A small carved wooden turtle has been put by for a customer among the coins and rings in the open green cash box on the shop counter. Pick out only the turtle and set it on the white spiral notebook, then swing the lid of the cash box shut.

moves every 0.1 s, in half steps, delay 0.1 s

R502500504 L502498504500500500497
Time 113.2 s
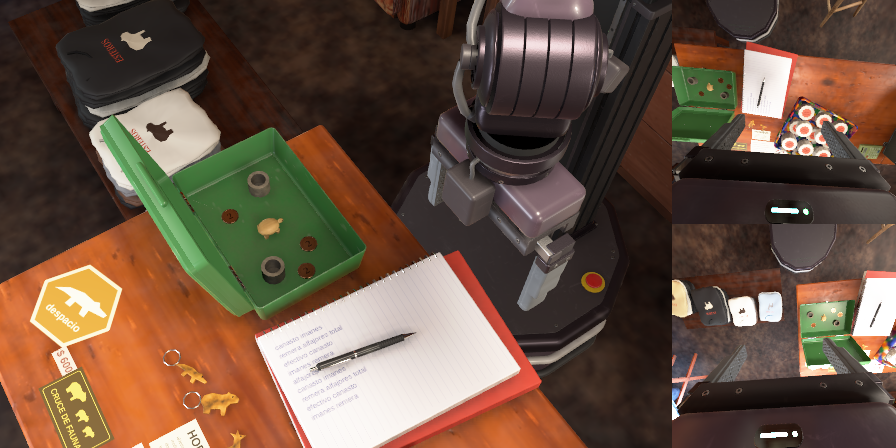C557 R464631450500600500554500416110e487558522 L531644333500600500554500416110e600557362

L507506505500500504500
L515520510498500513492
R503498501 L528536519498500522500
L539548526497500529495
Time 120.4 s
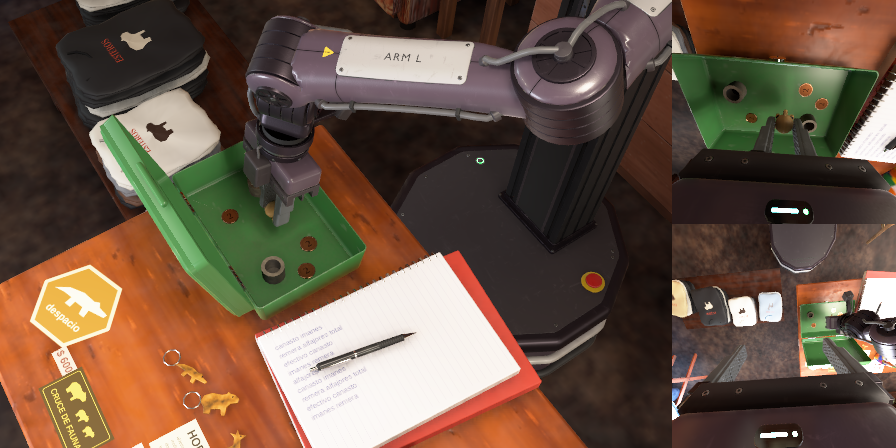C557 R464631450500600500554500416110e487558522 L481721394485598490551499414025e556633369

L581476453502518499500
L589492451500518500500
L592506452500518500500
L589510454500518500500
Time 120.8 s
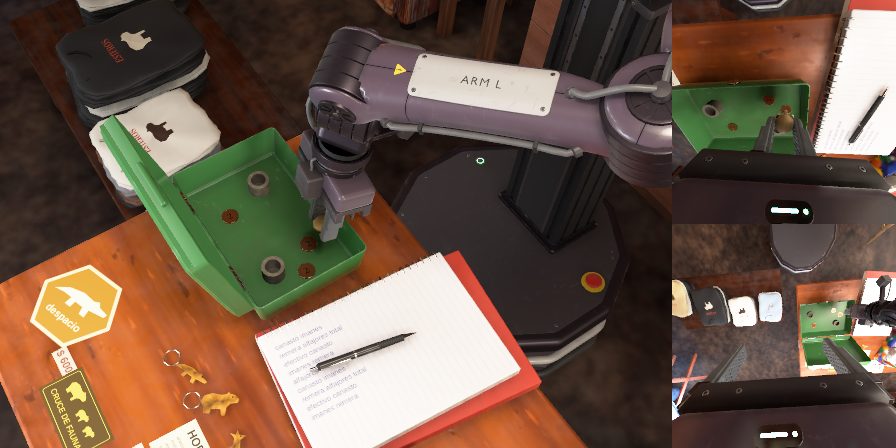C557 R464631450500600500554500416110e487558522 L497718385484598493541500409025e569630357

L587510455502518499500
L585512456502518499500e581484469
L585514456500516500500
L581514460500512500500
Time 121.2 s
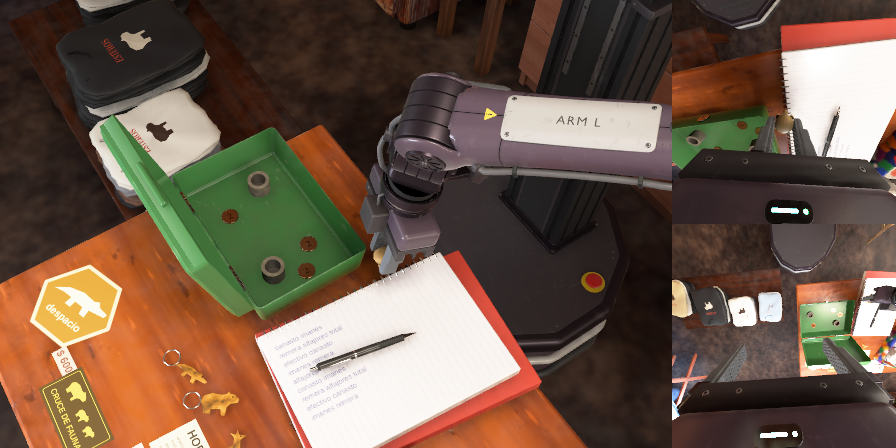C557 R464631450500600500554500416110e487558521 L518721373483598496526500403025e594627347

L565516469499508498500
L542514477
L521508488500502500500
hold
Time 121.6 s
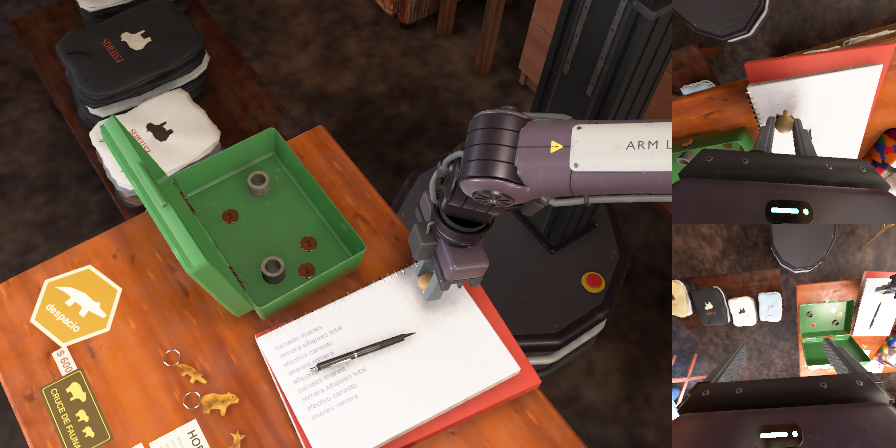C557 R464631450500600500554500416110e487558521 L529724368483598496522500402025e604625346

hold
hold
hold
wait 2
L499498503
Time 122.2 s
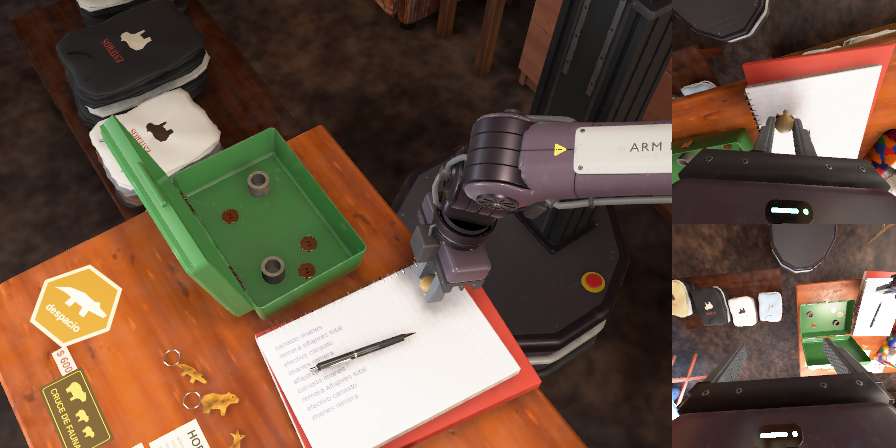C557 R464631450500600500554500416110e487558521 L529724368483598496522500402025e604625346

hold
hold
hold
L500510504
L498522505
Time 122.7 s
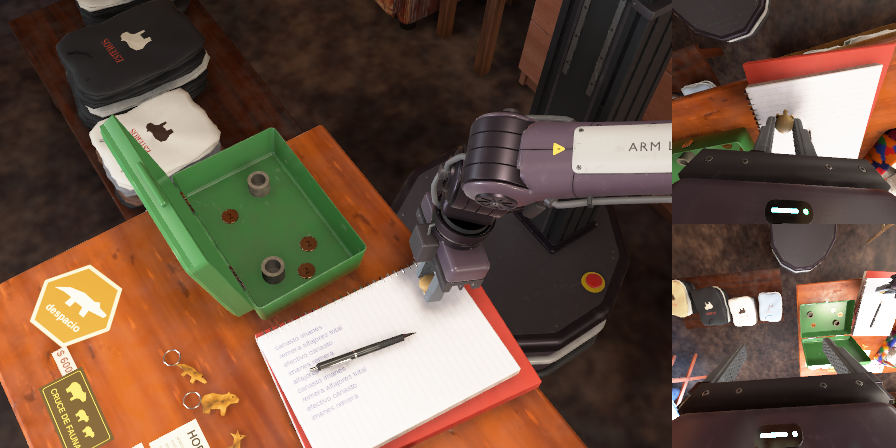C557 R464631450500600500554500416110e487558521 L528724368483598496522500402025e604626346

L498526505
L498522505500500500519
L500512504
hold
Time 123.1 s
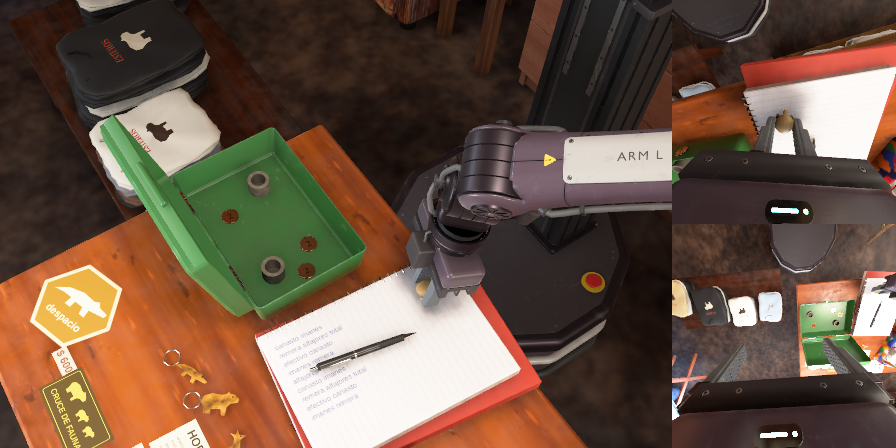C557 R464631450500600500554500416110e487558521 L528730369483599496522500402025e602628347

hold
hold
hold
hold
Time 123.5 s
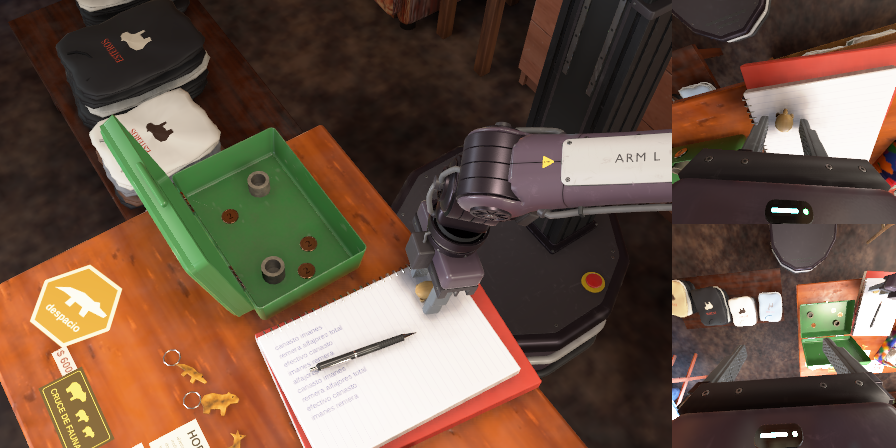C557 R464631450500600500554500416110e487558521 L528730369483599496522500402044e602628347

hold
L495478503498504501500
L484454504499508503505
L466434509499508503500e477476496
L452428513497510504500
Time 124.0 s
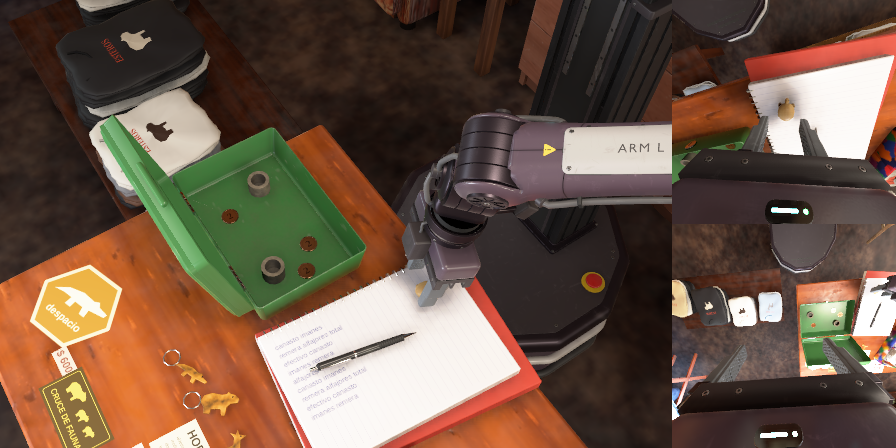C557 R464631450500600500554500416110e487558521 L524721369482598497518500402044e601625346

L454442512496520505500
L462460509496528505508
L462464509495532507500
L458462511496534509500
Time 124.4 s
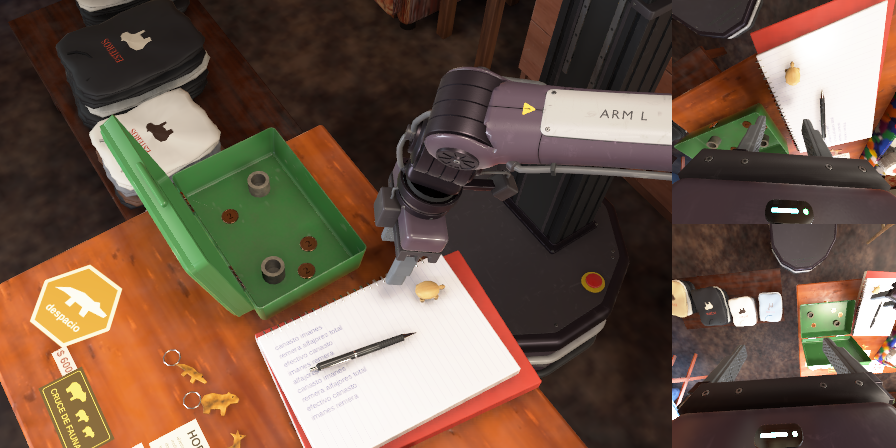C557 R464631450500600500554500416110e487558521 L515712371478597497502497400052e597622346

L449460512496534509500
L440458512495532507505
L437456514495532507500
L434452513495534507503e454478507
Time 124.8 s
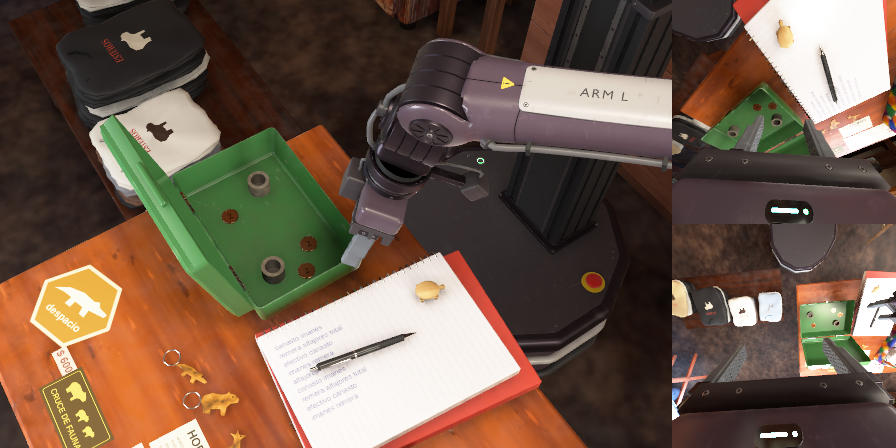C557 R464631450500600500554500416110e487558521 L501702374471596501473493404057e589619347

L430450513493534508500
L428448514494532510503
L434454513496532509500
L441462509495532507500
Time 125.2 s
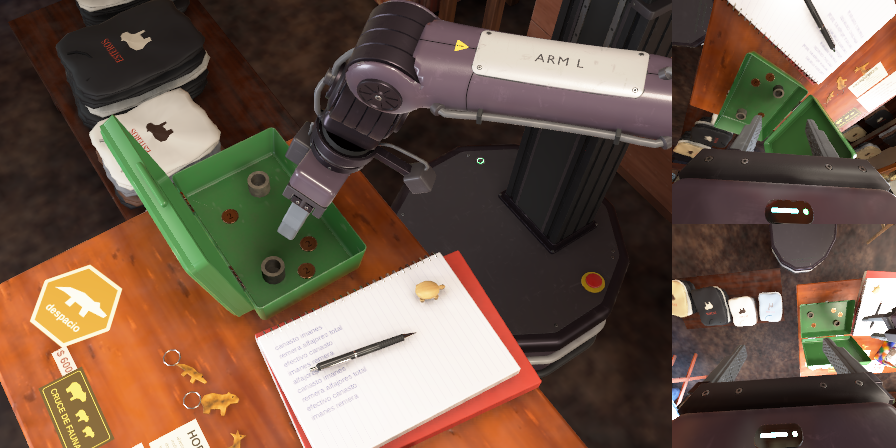C557 R464631450500600500554500416110e487558522 L485691377465594505450487414063e579615349

L449472507495532507500
L451476506496532509503
L438474507496530509500
L420468507495528507500
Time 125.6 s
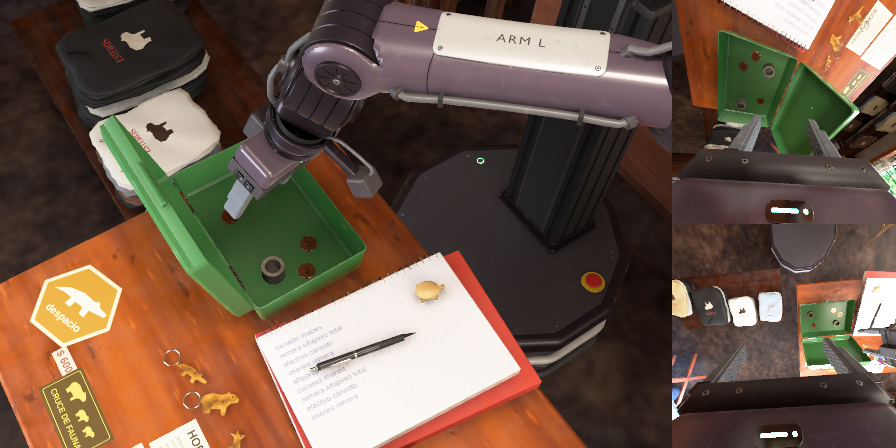C557 R464631450500600500554500416110e487558522 L472686378462592511432480429066e570612352

L409470504497528506500
L411480501497526506500
L429488500497522506500
L454498500497516506500
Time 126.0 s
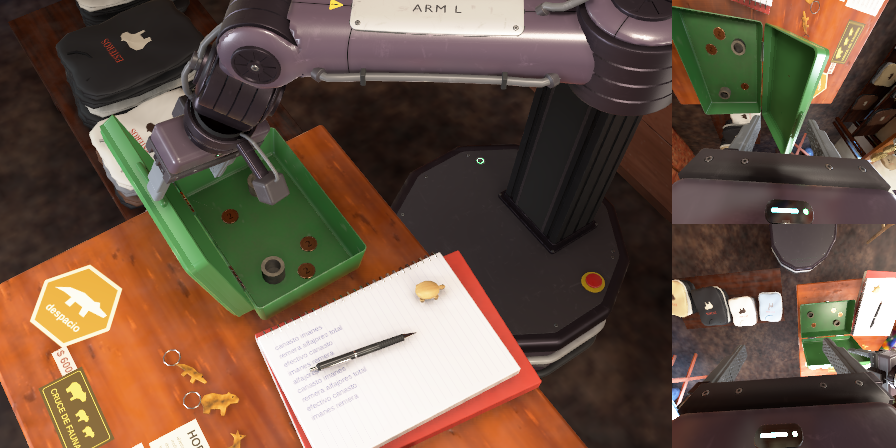C557 R463631450500600500554500416110e487558522 L453681378461591517420476445066e555609363

L478500498497508504500
hold
hold
L504498500
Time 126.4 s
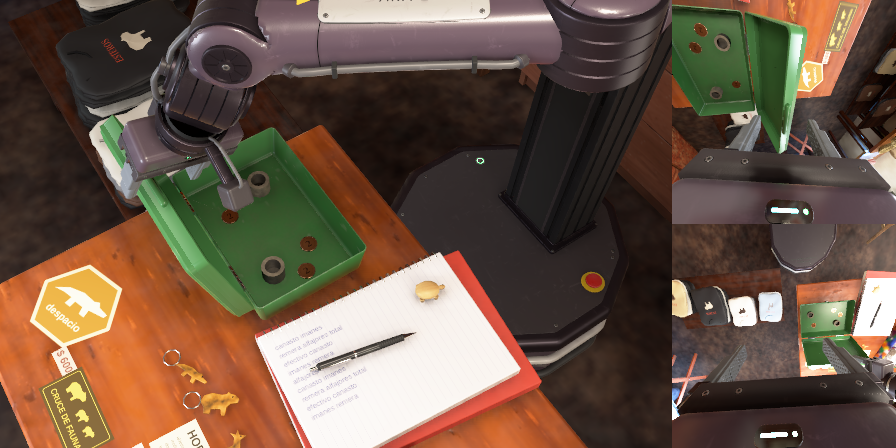C557 R464631450500600500554500416110e487558522 L450681378460590517419474448066e552608366

hold
hold
L504500500
hold
hold
